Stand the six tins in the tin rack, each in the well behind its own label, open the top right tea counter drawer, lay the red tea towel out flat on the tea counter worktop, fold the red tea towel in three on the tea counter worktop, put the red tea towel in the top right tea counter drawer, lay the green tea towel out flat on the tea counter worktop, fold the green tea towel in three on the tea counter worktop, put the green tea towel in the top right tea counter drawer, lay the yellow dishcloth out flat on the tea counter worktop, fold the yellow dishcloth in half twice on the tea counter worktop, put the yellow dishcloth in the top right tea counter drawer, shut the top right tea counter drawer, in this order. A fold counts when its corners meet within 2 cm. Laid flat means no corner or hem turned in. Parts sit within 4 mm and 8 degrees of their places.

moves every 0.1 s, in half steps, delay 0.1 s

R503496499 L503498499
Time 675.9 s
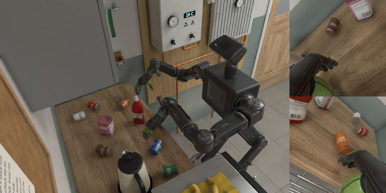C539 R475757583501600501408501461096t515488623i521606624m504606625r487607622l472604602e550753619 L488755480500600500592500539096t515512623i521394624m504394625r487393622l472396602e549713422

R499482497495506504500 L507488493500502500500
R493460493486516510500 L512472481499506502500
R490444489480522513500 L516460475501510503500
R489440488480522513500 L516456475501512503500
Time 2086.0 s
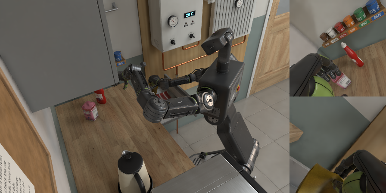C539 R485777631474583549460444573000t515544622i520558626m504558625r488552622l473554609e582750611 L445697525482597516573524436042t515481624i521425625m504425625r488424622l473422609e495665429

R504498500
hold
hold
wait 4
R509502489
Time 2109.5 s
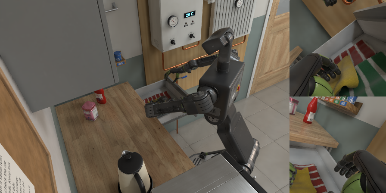C539 R525768627454588487412458524044t515518624i521576625m504577625r487577622l473578610e643724632 L509803596488592537541538417046t515483624i521423625m504422625r487422622l473420609e489730501

hold
L499496497
L497496501
L495496504
L496496507
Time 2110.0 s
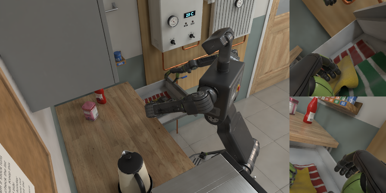C539 R525768626454588487412458524044t515518624i521576625m504577625r487577622l473578610e643724632 L509803596487592537541538417046t515483624i521423625m504422625r487422622l473420609e489730501

L495496508502500501500
L495496508
L494498506
L494496506
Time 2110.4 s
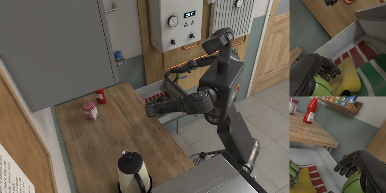C539 R525768627454588487412458524044t515518624i521576625m504577625r487577622l473578610e643724632 L507802598487592537541539417046t515483624i521423625m504422625r487422622l473420609e490730502

L495496508503500499500
L495496508
L496496507
L496494507502500501500
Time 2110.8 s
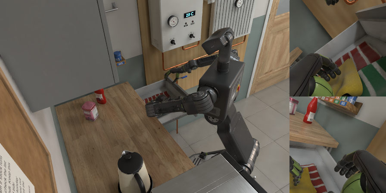C539 R525768627454588487412458524044t515518624i521576625m504577625r487577622l473578610e643724632 L506802600487592538541540418046t515483624i521423625m504422625r487422622l473420609e490730503

L496494507
L497494505503500502500
L496490502505500503500
L497488501505500503500
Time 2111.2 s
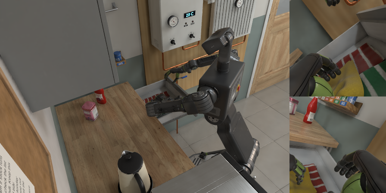C539 R525768627454588487412458524044t515518624i521576625m504577625r488577622l473578610e643724632 L505801602486591540540542419046t515483624i521423625m504422625r487422622l473420609e491731503

L500488500503500502500
L500488500503500502500
L500486500505500503500e499494502
L501486498
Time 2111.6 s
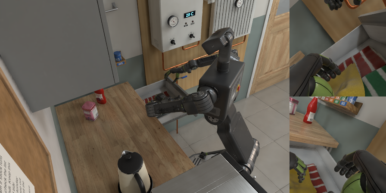C539 R525768626454588487412458524044t515518624i521576625m504577625r488577622l473578610e643724632 L505799603485590542540544420046t515483624i521423625m504422625r487422622l473420609e490731502

L501486498504500500500
L501488498
L502492497502500501500
hold
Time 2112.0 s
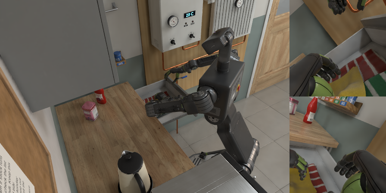C539 R525768627454588487412458524044t515518624i521576625m504577625r487577622l473578610e643724632 L505797603484588544539547421046t515483624i521423625m504422625r487422622l473420609e490730502

hold
L502500497t500497500i500503500m500503500r500503500l500503500
L504502493502502501500t501495500i500502500m500501500r500505500l500506500
L505502492t500495500i500504500m500504500l500504500
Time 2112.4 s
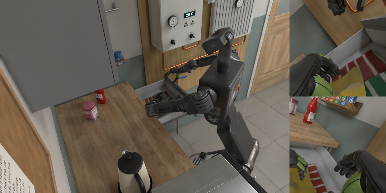C539 R525768627454588487412458524044t515518624i521576625m504577625r488577622l473578610e643724632 L505797603484588545539548421042t515481624i521425625m504424625r487425622l472423609e490730502

L504500490t500496500i500505500m500505500r500506500l500505500
L504500490502500501500t500496500i500505500m500505500r500506500l500505500
L504500490t500496500i500505500m500505500r500506500l500505500
L504500490503500499500t500496500i500505500m500505500r500505500l500505500
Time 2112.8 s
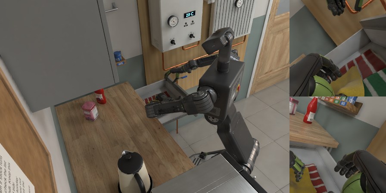C539 R525768626454588487412458524044t515518624i521576625m504577625r488577622l473578610e643724632 L506797601483587546538549421031t515476624i521430625m504430625r488432622l472430609e490731500

L504500490t500491500i500506500m500510500r500506500l500505500
L504500490502500501500t500496500i500505500m500505500r500506500l500505500
L504500493t500491500i500505500m500505500r500506500l500505500
L504500493502500501500t500496500i500505500m500505500r500505500l500505500
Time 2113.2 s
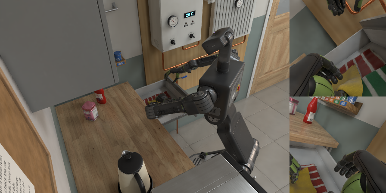C539 R525768626454588487412458524044t515518624i521576625m504577625r487577622l473578610e643724632 L507798600483587547538549422017t515469625i521437625m504438625r487440622l472436609e490732499

L503500492t500495500i500505500m500505500l500505500
L503500492m500502500r500503500l500505500
Lt500494498i500502499m500501499r500504500l500505500
Lt500499500i500501500m500501500r500501500l500501500
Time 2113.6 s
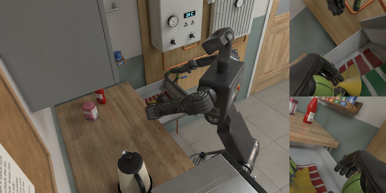C539 R525768627454588487412458524044t515518624i521576625m504577625r487577622l473578610e643724632 L507798599483586547538550422006t515464624i521442625m504442625r487444622l472442609e490733498

Lt500496499i500502500r500503499l500503500
Lt500493498i500504499m500502499
Lt501490497i500506498m500503499r500503500l501503500
Lm500503499
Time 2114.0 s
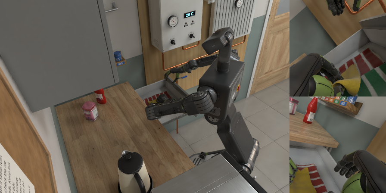C539 R525768627454588487412458524044t515518624i521576625m504577625r487577622l473578610e643724632 L507798599483586547538550422001t515459623i521444625m504443625r487448622l472446609e490733498

hold
Lt501492497m500503499
Li500506498l500501500
L499496497
L498488499503502502500
L497480498505502503500
L497476498508502503500e493490496
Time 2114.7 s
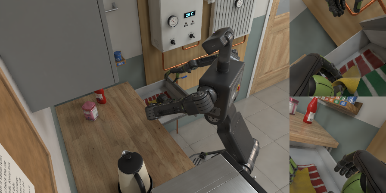C539 R525768627454588487412458524044t515518624i521576625m504577625r487577622l473578610e643724632 L507796599482585549537552423001t516459623i521444625m504444625r487448622l473447609e489732498

L497476498508502503500
L496476500507504504500
L494476501507504504500
L494478501508504503500
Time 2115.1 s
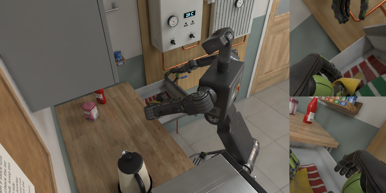C539 R525768627454588487412458524044t515518624i521576625m504577625r487577622l473578610e643724632 L506791600481582554533557425001t516459623i521444625m504444625r487448622l473447609e488731496

L492478502508504503500
L491478504508504503500
L492480505508504503500
L496488502
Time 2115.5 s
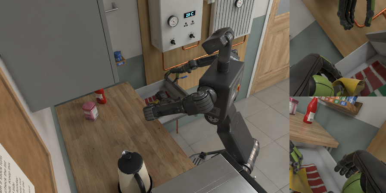C539 R525768626454588487412458524044t515518624i521576625m504577625r488577622l473578610e643724632 L504787601482579559530561427001t516459623i521444625m504444625r487448622l473447609e487730494

hold
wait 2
L494494494
L488490493502498501500
L484488492502496501500e495492497
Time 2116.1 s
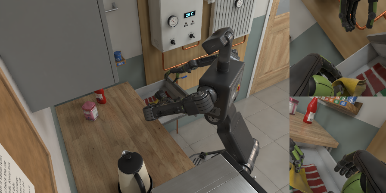C539 R525768627454588487412458524044t515518624i521576625m504577625r488577622l473578610e643724632 L503786601481578559530562428001t516459623i521444625m504444625r487448622l473447609e486730493

L484488492502496501500e495492497
L484488492503498502500e494492494
L485488490
L485490490502498501500
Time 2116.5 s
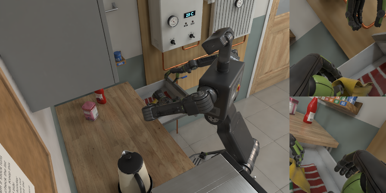C539 R525768627454588487412458524044t515518624i521576625m504577625r488577622l473578610e643724632 L499784600479577560531564429001t516459623i521444625m504444625r487448622l473447609e485728492

L486490492
L492494495502498501500
hold
hold
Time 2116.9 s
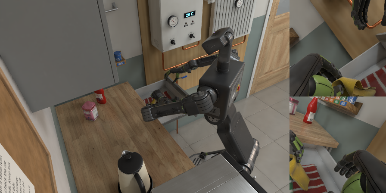C539 R525768626454588487412458524044t515518624i521576625m504577625r487577622l473578610e643724632 L496783599478576561531564430001t516459623i521444625m504444625r487448622l473447609e485728491

hold
hold
L501484498502500501500
L500470500504500500500
L496466502506500501500
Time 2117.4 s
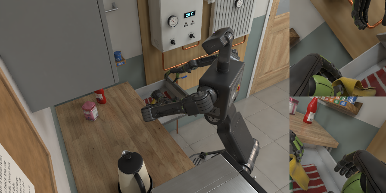C539 R525768627454588487412458524044t515518624i521576625m504577625r487577622l473578610e643724632 L497781599478576561531565431001t516459623i521444625m504444625r487448622l473447609e484727490

L496470507506500501500
L495474511507500504500e499492509
L494476517507500504500e500492514
L492480524508500503500e504498517
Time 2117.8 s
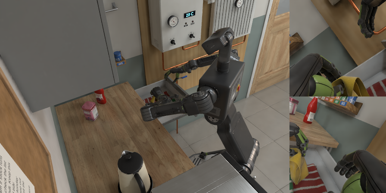C539 R525768626454588487412458524044t515518624i521576625m504577625r488577622l473578610e643724632 L495775601476572565530569434001t516459623i521443625m504444625r487448622l473447609e484725491

L494482525508500503500
L496488514
hold
hold
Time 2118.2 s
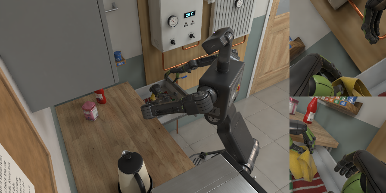C539 R525768627454588487412458524044t515518624i521576625m504577625r487577622l473578610e643724632 L494772606475570567529572437001t516459623i521443625m504444625r487448622l473447609e485725494

hold
hold
hold
hold
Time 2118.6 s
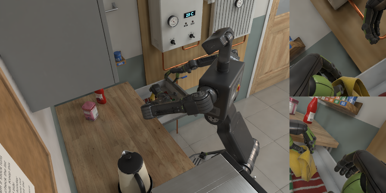C539 R525768626454588487412458524044t515518624i521576625m504577625r487577622l473578610e643724632 L494772606475570567529572437001t516459623i521443625m504444625r487448622l473447609e485725494

L501498498
hold
hold
hold
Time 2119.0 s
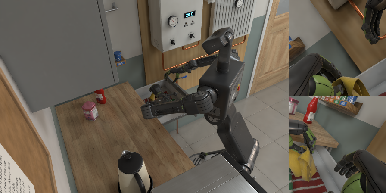C539 R525768627454588487412458524044t515518624i521576625m504577625r487577622l473578610e643724632 L494772606475570567529572437001t516459623i521443625m504444625r487448622l473447609e485725494

hold
hold
hold
hold
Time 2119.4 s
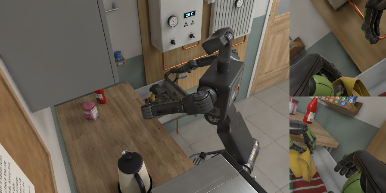C539 R525768627454588487412458524044t515518624i521576625m504577625r487577622l473578610e643724632 L494772606475570567529572437001t516459623i521443625m504444625r487448622l473447609e485725494

hold
hold
hold
hold
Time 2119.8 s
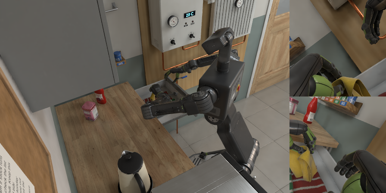C539 R525768627454588487412458524044t515518624i521576625m504577625r487577622l473578610e643724632 L494772606475570567529572437001t516459623i521443625m504444625r487448622l473447609e485725494

hold
hold
hold
hold
hold
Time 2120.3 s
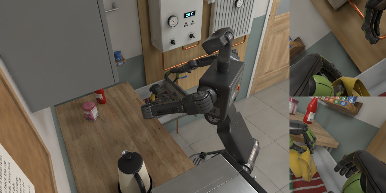C539 R525768627454588487412458524044t515518624i521576625m504577625r487577622l473578610e643724632 L494772606475570567529572437001t516459623i521443625m504444625r487448622l473447609e485725494

hold
hold
hold
hold
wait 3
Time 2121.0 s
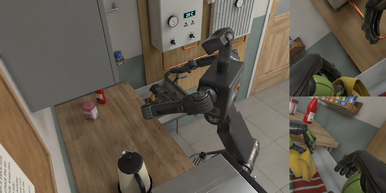C539 R525768627454588487412458524044t515518624i521576625m504577625r487577622l473578610e643724632 L494772606475570567529572437001t516459623i521443625m504444625r487448622l473447609e485725494

L505496489494500499500
L509496482487500494500
L511494479484500495500
L511494479483500494500
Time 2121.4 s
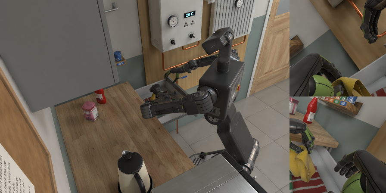C539 R525768627454588487412458524044t515518624i521576625m504577625r488577622l473578610e643724632 L496772603477575562531566431001t516459623i521443625m504444625r487448622l473447609e483722493

L511496479483500494500
L512496477483500494500
L512496477484498495500
L511494479485498493500e493464507
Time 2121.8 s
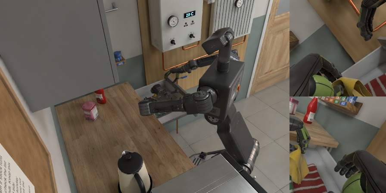C539 R525768627454588487412458524044t515518624i521576625m504577625r487577622l473578610e643724632 L498772598480583552534555424001t516459623i521444625m504444625r487448622l473447609e481716493

L511496479484500492500e493462507
L511496479483500494500
L511496479483500494500
L510494480483500494500
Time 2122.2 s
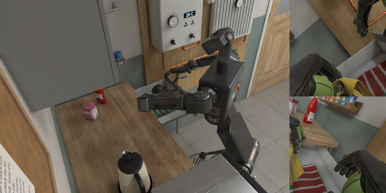C539 R525768627454588487412458524044t515518624i521576625m504577625r487577622l473578610e643724632 L501772594485590541537544418001t516459623i521444625m504444625r487448622l473447609e480709494

L511496479483500494500
L511496479484498495500
L513496480484498495500
L511496479483500494500
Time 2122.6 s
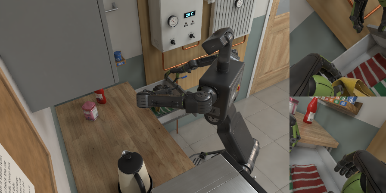C539 R525768627454588487412458524044t515518624i521576625m504577625r487577622l473578610e643724632 L503772589488595530539532414001t516459623i521444625m504444625r487448622l473447609e479703495

L511496479483500494500
L511496479483500494500e501464510
Re500500500 L511496479483500494500e504466512
L510496480485498493500e504472509
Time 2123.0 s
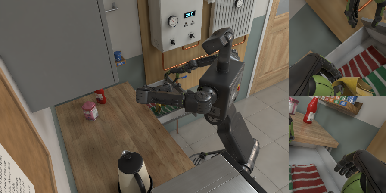C539 R525768627454588487412458524044t515518624i521576625m504577625r488577622l473578610e643724632 L506772585493598517540518410001t516459623i521444625m504444625r487448622l473447609e480696497

hold
L504498493497500498500
hold
hold
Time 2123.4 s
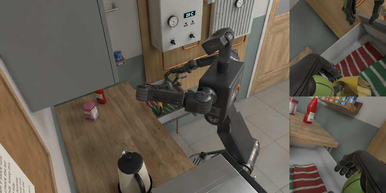C539 R525768627454588487412458524044t515518624i521576625m504577625r488577622l473578610e643724632 L507772583495599513541514410001t516459623i521444625m504444625r487448622l473447609e480694497

hold
hold
L499498497
hold
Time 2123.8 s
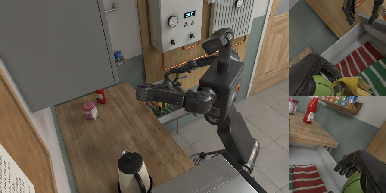C539 R525768627454588487412458524044t515518624i521576625m504577625r487577622l473578610e643724632 L507772583495599513541514410001t516459623i521444625m504444625r487448622l473447609e480694497

hold
hold
hold
hold
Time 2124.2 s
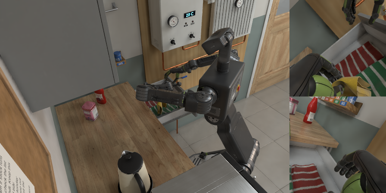C539 R525768627454588487412458524044t515518624i521576625m504577625r488577622l473578610e643724632 L507772583495599513541514410001t516459623i521444625m504444625r487448622l473447609e480694497

hold
hold
hold
hold
